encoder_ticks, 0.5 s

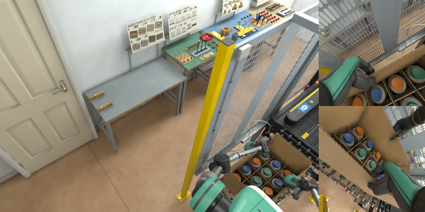R joints 76 31 -96 67 95 -47 -54, 584 -122 276, 22 -24 -95, 18 96 -20, 0, tips 15 41 123, 23 54 124, 6 54 124, -10 43 56, -22 42 51. L joints 61 13 -55 47 26 -86 111, 637 187 277, 13 -26 -96, -19 -96 23, 0, tips 15 -39 123, 22 -52 124, 5 -53 124, -10 -46 59, -22 -42 51. Torso joints 449. Base. Camera -405 129 1765, 45 44 -78, 70 -71 1
2918,2400,960,2810,3126,1518,1432,0,15,41,123,23,54,124,6,54,124,-10,43,56,-22,42,51,2737,2191,1417,2578,2340,1068,3305,0,15,-39,123,22,-52,124,5,-53,124,-10,-46,59,-22,-42,51,449,0,0,2048

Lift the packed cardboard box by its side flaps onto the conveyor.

2919,2398,958,2809,3124,1515,1435,0,16,74,105,20,41,118,4,35,111,-11,42,56,-21,41,51,2738,2184,1417,2565,2336,1068,3308,0,21,-77,100,20,-41,118,5,-39,115,-10,-45,58,-21,-42,51,449,0,0,2048
